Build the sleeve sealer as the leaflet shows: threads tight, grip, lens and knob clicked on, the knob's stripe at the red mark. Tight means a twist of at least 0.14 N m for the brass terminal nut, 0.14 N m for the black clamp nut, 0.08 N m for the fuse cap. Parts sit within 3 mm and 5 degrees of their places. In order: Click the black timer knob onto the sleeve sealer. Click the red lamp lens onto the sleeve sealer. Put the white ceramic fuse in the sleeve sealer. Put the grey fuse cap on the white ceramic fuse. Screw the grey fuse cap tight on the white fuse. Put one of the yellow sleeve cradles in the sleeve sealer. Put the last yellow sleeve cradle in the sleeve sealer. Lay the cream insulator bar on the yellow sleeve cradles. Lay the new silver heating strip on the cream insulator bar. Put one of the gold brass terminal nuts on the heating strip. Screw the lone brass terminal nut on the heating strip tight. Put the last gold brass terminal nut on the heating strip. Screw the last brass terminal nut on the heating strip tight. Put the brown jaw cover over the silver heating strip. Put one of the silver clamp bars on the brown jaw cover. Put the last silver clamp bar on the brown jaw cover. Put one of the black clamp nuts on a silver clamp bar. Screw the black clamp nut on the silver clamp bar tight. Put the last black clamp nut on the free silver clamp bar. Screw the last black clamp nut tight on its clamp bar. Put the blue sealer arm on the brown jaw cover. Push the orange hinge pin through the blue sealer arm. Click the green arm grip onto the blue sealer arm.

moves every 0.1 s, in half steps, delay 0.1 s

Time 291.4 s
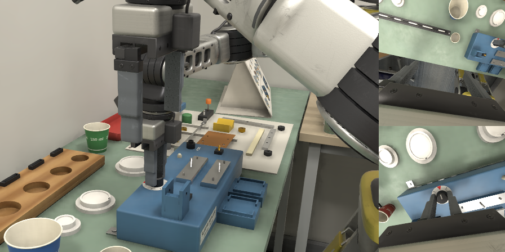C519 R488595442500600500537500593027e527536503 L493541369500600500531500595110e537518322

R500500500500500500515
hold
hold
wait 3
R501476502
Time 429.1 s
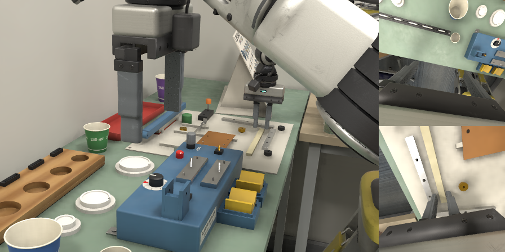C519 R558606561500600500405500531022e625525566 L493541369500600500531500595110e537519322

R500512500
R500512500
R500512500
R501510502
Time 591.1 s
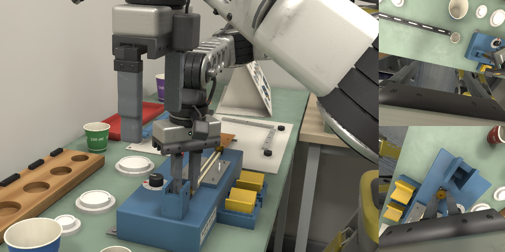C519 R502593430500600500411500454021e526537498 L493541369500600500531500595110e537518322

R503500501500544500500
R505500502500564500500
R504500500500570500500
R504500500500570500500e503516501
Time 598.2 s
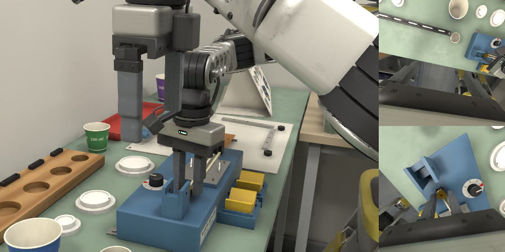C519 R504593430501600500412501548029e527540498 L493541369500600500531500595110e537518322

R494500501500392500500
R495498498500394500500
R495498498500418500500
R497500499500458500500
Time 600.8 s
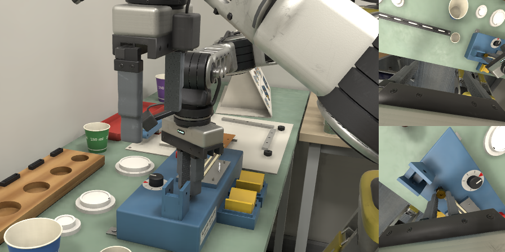C519 R505593430501600500439501579021e527542498 L493541369500600500531500595110e537518322

hold
hold
hold
R500500500500500500508
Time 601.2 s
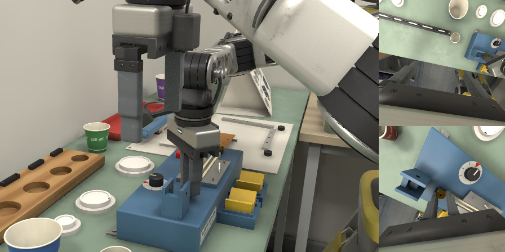C519 R505593429501600500454501589021e527542498 L493541369500600500531500595110e537518322

hold
hold
hold
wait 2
R498500501500476500500
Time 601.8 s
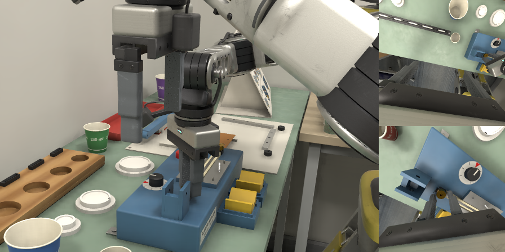C519 R505593429501600500454501589029e527542498 L493541369500600500531500595110e537518322

R497498504500434500500
R496498505500404500500
R496500502500396500500
R495500503500394500500
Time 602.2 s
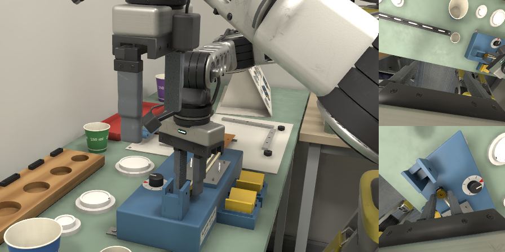C519 R504593430501600500417501556029e527540498 L493541369500600500531500595110e537518322

R494500501498392501500
R494500501500392500500e500496500
R495500498500394500500
R496500497500418500500
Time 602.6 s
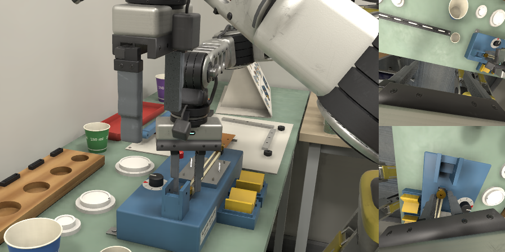C519 R503593430501600500404501472029e527538498 L493541369500600500531500595110e537518322

R497500499500458500500
R500500500
hold
hold
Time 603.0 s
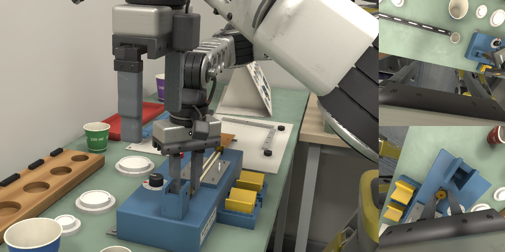C519 R503593430500600500411501454029e527537498 L493541369500600500531500595110e537518322

R500500500500500500490
hold
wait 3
R500500500500500500497
R503500501500516500500
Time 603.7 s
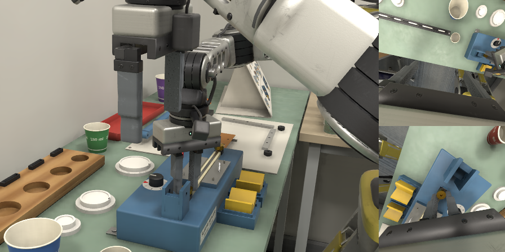C519 R503593430500600500411500454021e527537498 L493541369500600500531500595110e537518322

R503500501500544500500
R504500503500564500500
R505500502500570500500
R505500502500572500500
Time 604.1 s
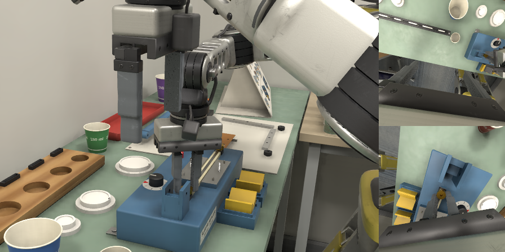C519 R503593430500600500401500486021e527538498 L493541369500600500531500595110e537518322

R504500500500572500500
R504500500500570500500
R504502500500570500500
R504502500499572498500
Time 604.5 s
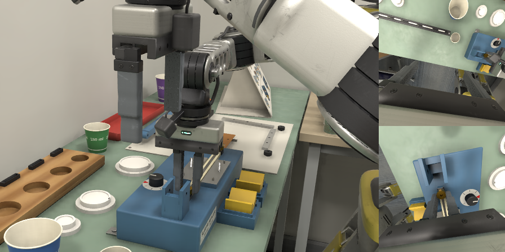C519 R504593430500600500407500537021e527540498 L493541369500600500531500595110e537518322

R504502498499572498500e504516498
R504502498500570500500
R504500498500570500500
R502500499502556499500
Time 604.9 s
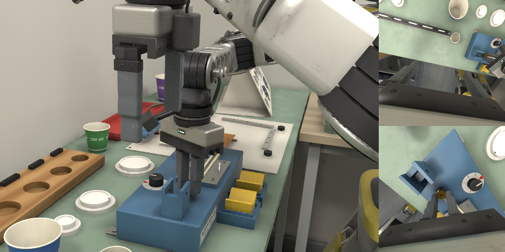C519 R504593429500600499434501575021e527542498 L493541369500600500531500595110e537518322

R503500501502528499500
hold
R501500502
hold
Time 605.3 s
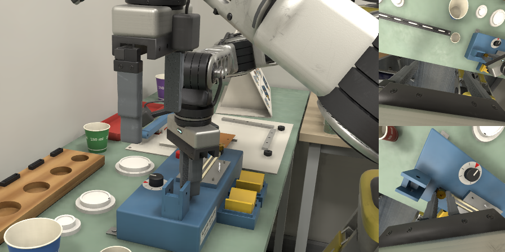C519 R505593429500600500455500589021e528542498 L493541369500600500531500595110e537518322

R500500500500500500500
hold
hold
hold
R500500500500500500508
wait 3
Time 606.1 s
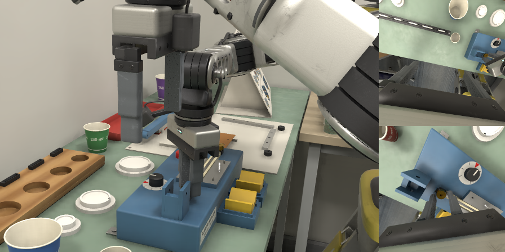C519 R505593429500600500455500589029e528542498 L493541369500600500531500595110e537518322

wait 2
R500500500500482500500
R499500503500442500500
R496500505500410500500
R494500506500396500500
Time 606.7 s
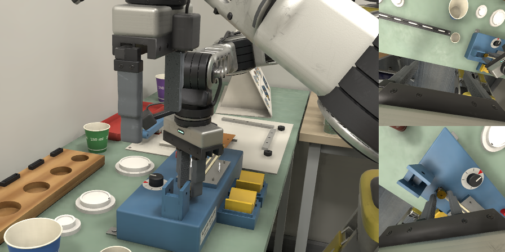C519 R505593429500600500432500574029e527542498 L493541369500600500531500595110e537518322

R496500505500394500500
R495500503500392500500
R494500501500392500500
R495500498500392500500
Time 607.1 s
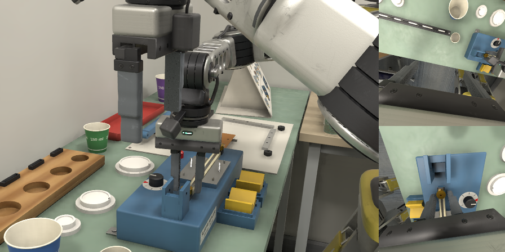C519 R503593430500600500400500505029e527538499 L493541369500600500531500595110e537518322

R496500497500410500500
R497500499500450500500
hold
hold
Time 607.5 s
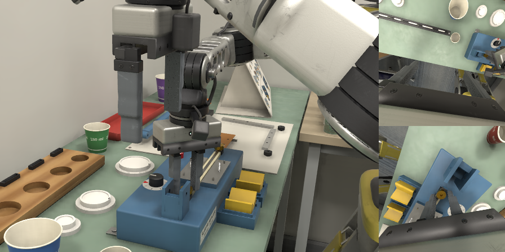C519 R503593430500600500411500454029e526536498 L493541369500600500531500595110e537518322

hold
R500500500500500500490
hold
hold
hold
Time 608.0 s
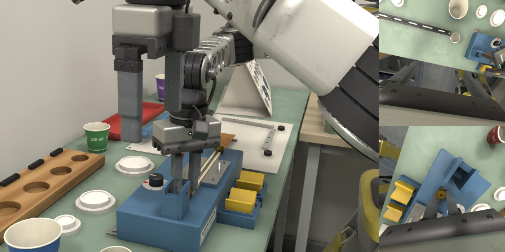C519 R502593430500600500411500454021e526536498 L493541369500600500531500595110e537518322

hold
R500500500502500499497
R503500501502510499500
R503500501500538500500e501510502
R505500502500562500500e502514504
R505498502500570500500
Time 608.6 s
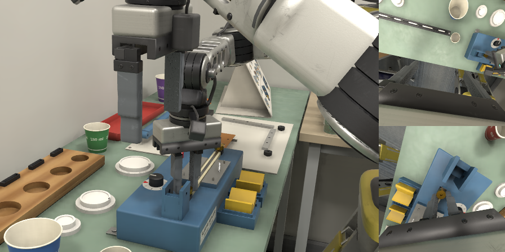C519 R503593430500600500406500465021e526537498 L493541369500600500531500595110e537518322

R504498500500570500500
R504498500500572500500
R504498500500572500500
R504498500500570500500
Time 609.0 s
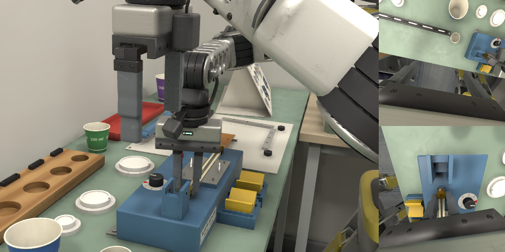C519 R504593430500600500403500523021e527539498 L493541369500600500531500595110e537518322

R504498500500570500500
R504500498500572500500
R504500498500572500500
R504500498500570500500
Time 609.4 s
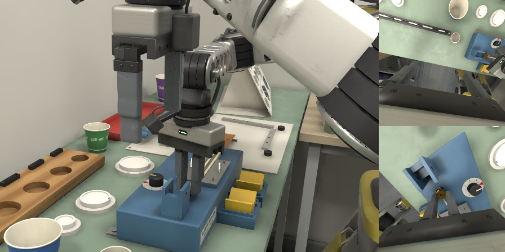C519 R504593430500600500423500564021e527540498 L493541369500600500531500595110e537518322

R504500498500560500500e504514498
R502500499500534500500
hold
hold
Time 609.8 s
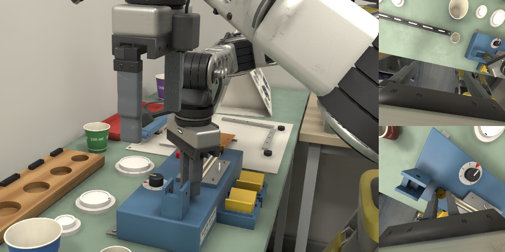C519 R505593429500600500454500589021e528542498 L493541369500600500531500595110e537518322

R501500502500500500508
hold
hold
hold
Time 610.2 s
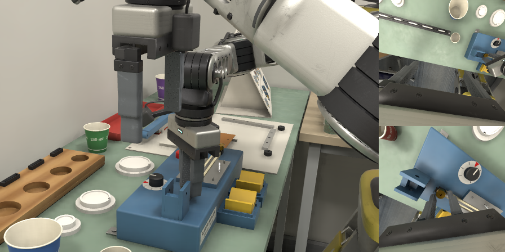C519 R505593430500600500455500589029e528542498 L493541369500600500531500595110e537518322

R500500500500496500500
R498500501500464500500
R496500502500424500500
R495500503500400500500
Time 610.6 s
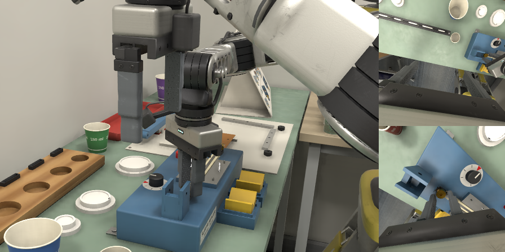C519 R505593430500600500440500580029e527542498 L493541369500600500531500595110e537518322

R494500506500394500500
R493500504500392500500
R494500501500392500500
R496500500500392500500
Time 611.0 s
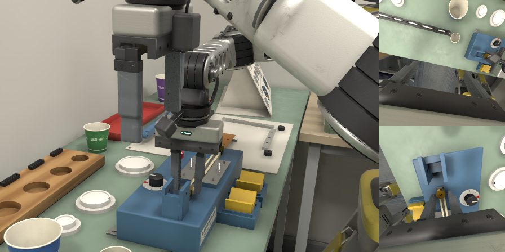C519 R503593430500600500401500514029e527539499 L493541369500600500531500595110e537518322

R495498498500396500500
R496498497500428500500
R499500498
hold
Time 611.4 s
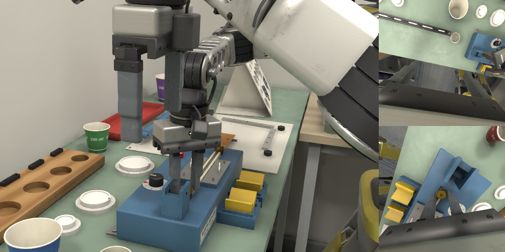C519 R503593430500600500411500455029e526536498 L493541369500600500531500595110e537518322

R500500500500500500500
hold
R500500500500500500490
hold
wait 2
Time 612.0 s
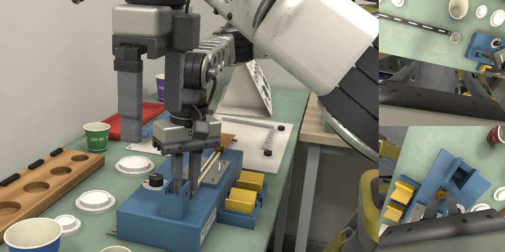C519 R503593430500600500411500454021e526536498 L493541369500600500531500595110e537518322

R501500502500500500497
hold
R501500502500502500500
R501500502500524500500
R504500503499552498500e501512502
R504500503499568498500e503514501
R505500502500570500500e503510501
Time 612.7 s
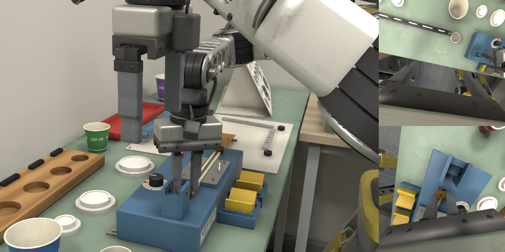C519 R503593430501600500403500478021e527537498 L493541369500600500531500595110e537518322

R505500502500570500500e501508502
R504500500502572499500
R504500500502572499500
R504500500500570500500
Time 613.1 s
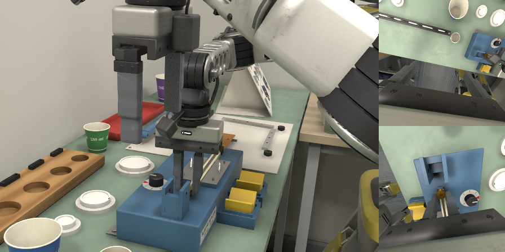C519 R504593430500600500404500529021e527539499 L493541369500600500531500595110e537518322

R504500500500570500500
R504500498500572500500
R504500498500572500500
R504500498500568500500
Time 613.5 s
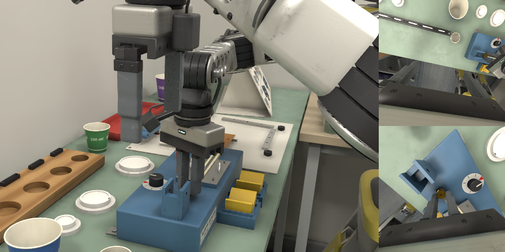C519 R505593430500600500432500573021e527541498 L493541369500600500531500595110e537518322

R502500499500546500500
R502500499500520500500
hold
hold
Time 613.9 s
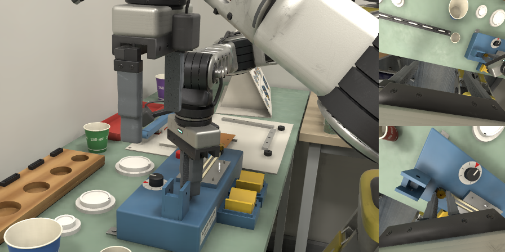C519 R505593429500600499455500589021e527542498 L493541369500600500531500595110e537518322

R501500502499500498508
hold
R500500500500500500500
hold
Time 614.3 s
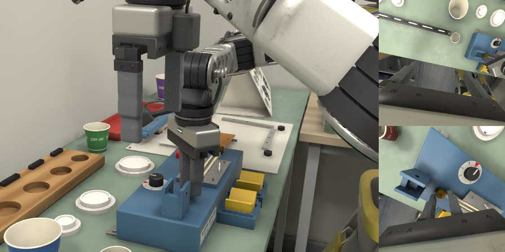C519 R505593429500600499455501589029e527542498 L493541369500600500531500595110e537518322

hold
hold
R500498500500496500500
R498498501500464500500
R497500504500424500500
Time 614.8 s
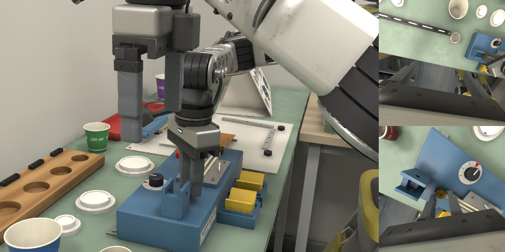C519 R505593429500600499454501589029e527542498 L493541369500600500531500595110e537518322

R496500505500400500500
R495500503500394500500
R494500501500392500500e499494498
R494500501500392500500
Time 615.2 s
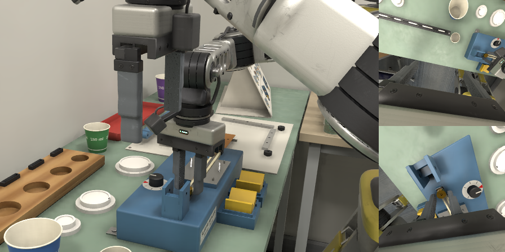C519 R504593430500600500406500534029e527539498 L493541369500600500531500595110e537518322

R494500501500394500500
R496500500500396500500
R496500497500428500500
R497500499500470500500
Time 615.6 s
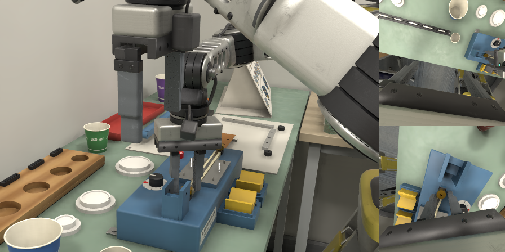C519 R503593430501600500406501467029e527537498 L493541369500600500531500595110e537518322

R500500500
hold
R500500500500500500490
hold
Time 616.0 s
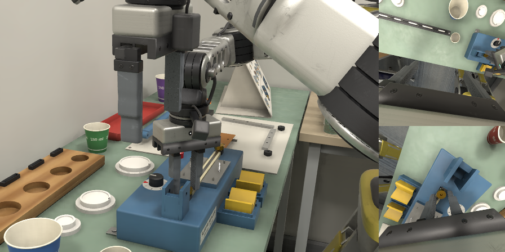C519 R503593430500600500411501455029e526537498 L493541369500600500531500595110e537518322

hold
hold
R500500500500502500497
R503502501500524500500
R503502501500552500500
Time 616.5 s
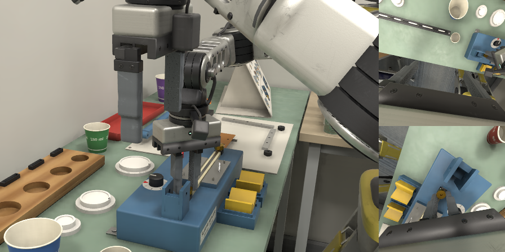C519 R503593430500600500408500460021e526537498 L493541369500600500531500595110e537518322

R504502503500568500500
R504502503500572500500
R504502503500572500500
R504502500500570500500
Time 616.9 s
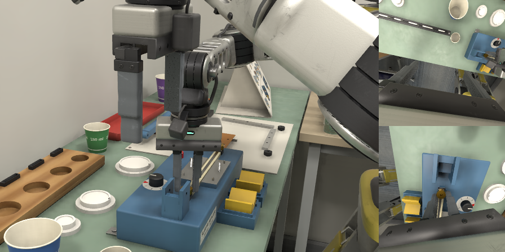C519 R503593430500600500400500503021e527538498 L493541369500600500531500595110e537518322

R504502500500570500500e503514501
R504502500500572500500e503516501
R504502500500572500500
R504502500502572499500
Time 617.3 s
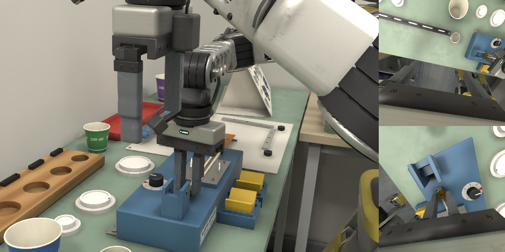C519 R504593430500600499415500553021e527540499 L493541369500600500531500595110e537518322

R504502498501572497500
R504502498499570498500
R502502499500548500500
hold
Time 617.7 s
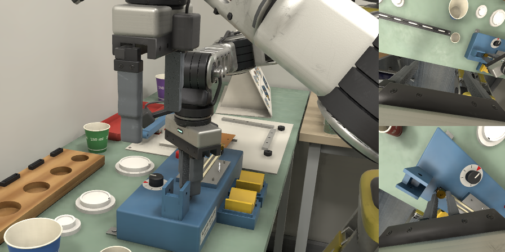C519 R505593429500600499451501587021e527542498 L493541369500600500531500595110e537518322

hold
R501502502500500500508
hold
hold
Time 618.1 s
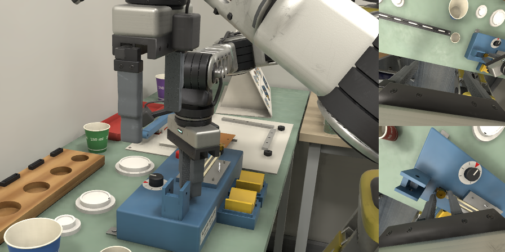C519 R505593429500600499455501589029e527542498 L493541369500600500531500595110e537518322

hold
R500500500500498500500
R498500501500464500500
R496498502500422500500
R495498503500400500500
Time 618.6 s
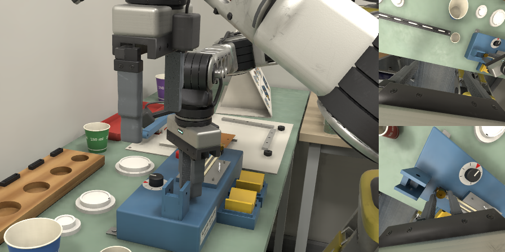C519 R505593430500600499439501579029e527541498 L493541369500600500531500595110e537518322

R496500502500394500500
R495500503500394500500
R495500503500394500500
R493500499500392500500
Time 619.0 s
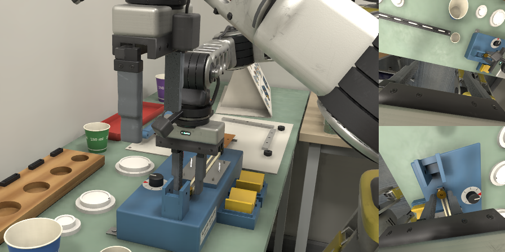C519 R504593430501600500403501524029e527538499 L493541369500600500531500595110e537518322

R495500498500396500500e499496494
R496500497500428500500
R499500498500470500500
R500500500500494500500
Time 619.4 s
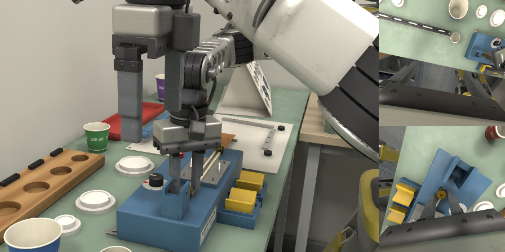C519 R503593430501600500410501457029e527537498 L493541369500600500531500595110e537518322

hold
R500500500500500500490
hold
hold
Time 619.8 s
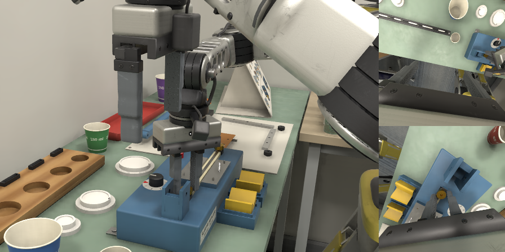C519 R503593430500600500411500454021e526537498 L493541369500600500531500595110e537518322

hold
R500500500500502500497
R503500501500524500500
R504500503500550500500
R504500503500552500500
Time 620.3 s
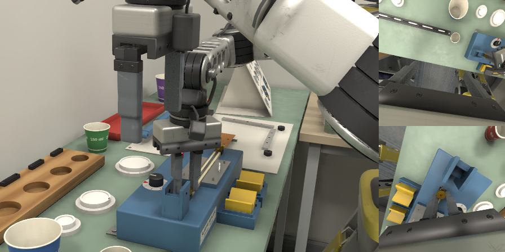C519 R503593430500600500405500470021e527537498 L493541369500600500531500595110e537518322

R503500501500538500500
R500500500500488500500
hold
hold
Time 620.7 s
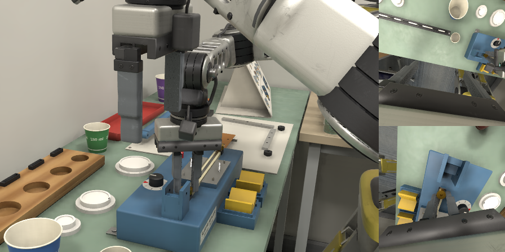C519 R503593430500600500403500474021e527537498 L493541369500600500531500595110e537518322

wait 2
R500500500500498500490
R500500500500498500490
R500500500500500500490
hold
